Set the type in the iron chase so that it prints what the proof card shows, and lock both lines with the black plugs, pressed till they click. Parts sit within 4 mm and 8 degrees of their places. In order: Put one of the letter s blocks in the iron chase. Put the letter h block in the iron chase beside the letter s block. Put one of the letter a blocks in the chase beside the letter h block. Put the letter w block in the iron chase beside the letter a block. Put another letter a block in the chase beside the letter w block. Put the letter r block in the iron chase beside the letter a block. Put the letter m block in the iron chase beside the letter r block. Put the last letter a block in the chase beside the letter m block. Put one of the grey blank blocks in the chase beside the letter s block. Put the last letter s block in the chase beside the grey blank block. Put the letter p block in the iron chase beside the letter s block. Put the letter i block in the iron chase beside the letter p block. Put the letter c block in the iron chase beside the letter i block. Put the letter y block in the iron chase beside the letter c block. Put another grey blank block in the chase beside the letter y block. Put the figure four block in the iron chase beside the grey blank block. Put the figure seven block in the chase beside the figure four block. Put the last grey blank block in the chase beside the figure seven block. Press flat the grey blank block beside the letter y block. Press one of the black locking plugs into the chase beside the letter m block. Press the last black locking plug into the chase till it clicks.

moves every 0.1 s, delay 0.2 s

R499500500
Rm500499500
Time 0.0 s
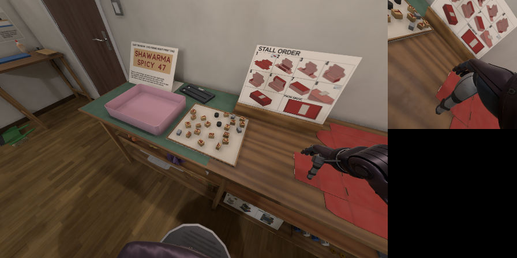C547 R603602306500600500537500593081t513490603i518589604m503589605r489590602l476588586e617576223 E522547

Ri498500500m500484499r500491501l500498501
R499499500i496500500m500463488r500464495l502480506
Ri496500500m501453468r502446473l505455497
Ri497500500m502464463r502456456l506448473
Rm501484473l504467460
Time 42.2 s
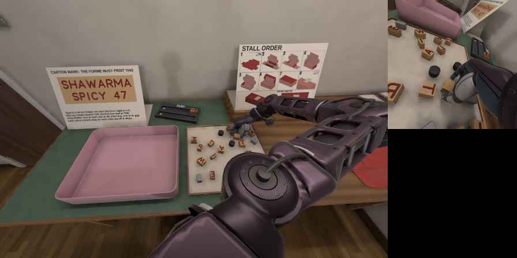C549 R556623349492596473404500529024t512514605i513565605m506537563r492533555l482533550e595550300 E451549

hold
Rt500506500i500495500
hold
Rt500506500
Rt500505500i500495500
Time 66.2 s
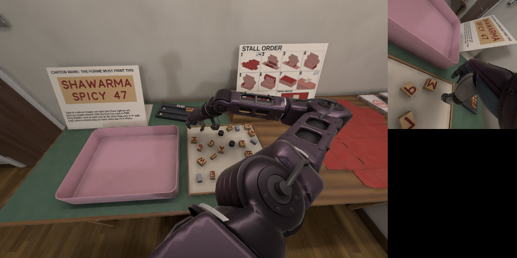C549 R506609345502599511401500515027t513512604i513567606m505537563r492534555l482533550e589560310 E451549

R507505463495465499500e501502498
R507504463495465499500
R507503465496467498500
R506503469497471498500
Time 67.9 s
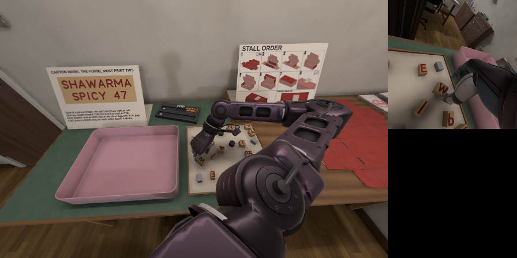C549 R512614316500600501429500429027t513512604i513567606m505537563r492534555l482533550e587558312 E451549

R500510500
hold
hold
hold
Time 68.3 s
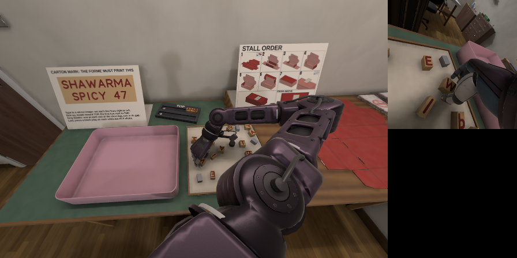C549 R512622316500600500431500428027t513512604i513567606m505537563r492534555l482533550e585558315 E451549

hold
hold
R497500500
hold
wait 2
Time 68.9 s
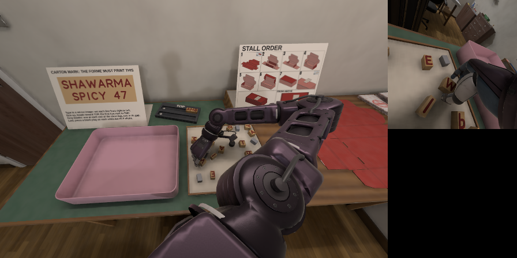C549 R511623316500600500431500428027t513512604i513567606m505537563r492534555l482533550e585558315 E451549

Rt500505500i500495500
hold
Rt500505500i500494500
Rt500504500i500494500
Rt500504500i500494500
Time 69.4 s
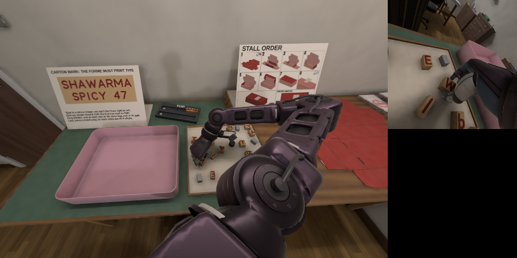C549 R511623316500600500431500428021t513516604i513562606m505537563r492534555l482533550e584557315 E451549

Ri500494500
Rt500504500i500494500
Ri500495499
Rt501510498i502489497m500500498r500500498l500501498
Rt502517496i503483494m500500497l501500498
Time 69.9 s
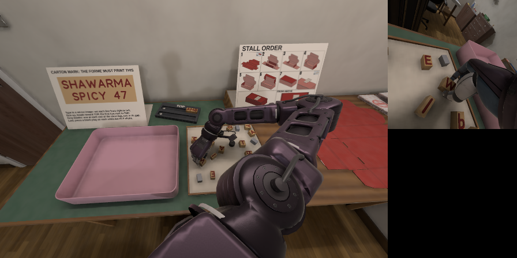C549 R511623316500600500431500428015t513519605i513557606m505537563r492534555l482533550e584557315 E451549

R499497500t502518495i503483494r500500498l501500498
R499486499t501520494i502482493m500500497r500500498l501500498
R499471499i502482494m500500497r500500498
R499457501501501499500r500500498l500500498
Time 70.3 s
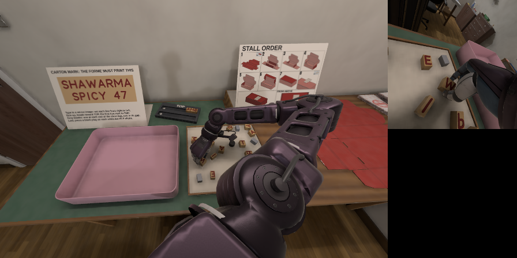C549 R511622316500600500431500428013t513520604i514555605m505537560r492534553l483533548e585557315 E451549

R498448505501503499500t502519495m500500497r500500498l500500498
R494445514500508499500e500494501
R491448524500514499500m500500498r500500498l500500498e497487506
R488454535501521498500m500500498r500500498e493484511
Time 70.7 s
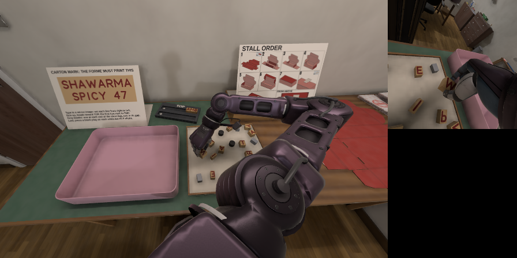C549 R511604317500600501429501430013t512520604i512555606m506537556r492534551l482533546e587557313 E451549

R486463543501527498500
R485473548501532498500
R485482549501534497500m500501498r500501499l500501499
R485491549501535497500
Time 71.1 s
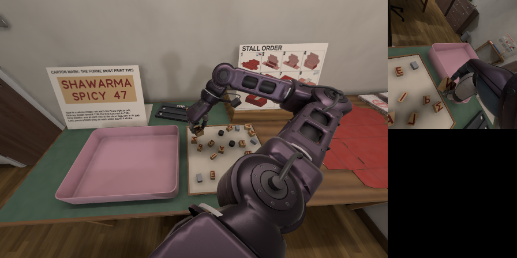C549 R506586334503600501408503460013t513520604i512555606m506537554r492534549l482533544e583552317 E451549

R485497548501535497500
R485499547501535497500
R486500545501535497500r499501499l500501500
R487500544501535497500
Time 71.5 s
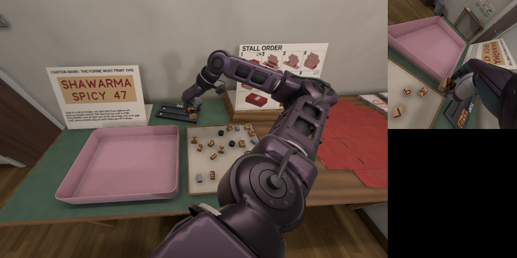C549 R501584351507600499400507500014t513520604i512555606m506538552r492535548l482534543e579551322 E451549

R488500543500535497500
R489501541500536497500
R489501538499535497500
R489501536499535497500
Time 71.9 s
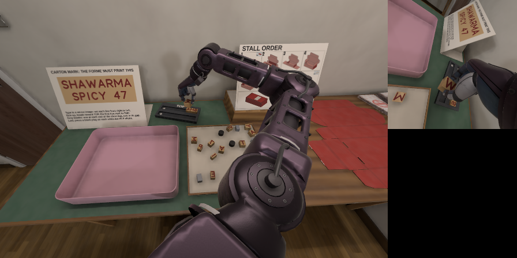C549 R497584368510599494412512546014t513520604i512555606m506538552r491536547l482535543e571550328 E451549

R489502535499535497500
R490506533499536497500
R491511530499536498500
R491520529498536498500
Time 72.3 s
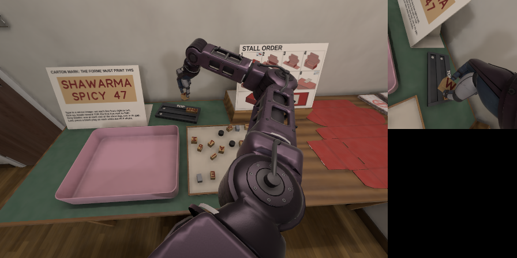C549 R493585382509599486443516580014t513520604i512555606m506538552r491536547l482535543e561549334 E451549

R492528528498535499500
R493536525498532499500
R494541520499529499500
R495546515499524499500
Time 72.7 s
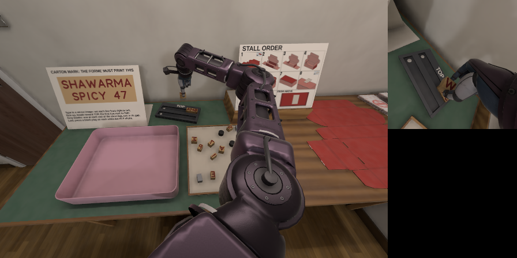C549 R489593393502598479487521597014t513520604i512555606m506538552r491536547l482535543e548550339 E451549

R496548512499518499500e475503504
R498539507500512500500e482497503
R500523504501508500500
R501511500
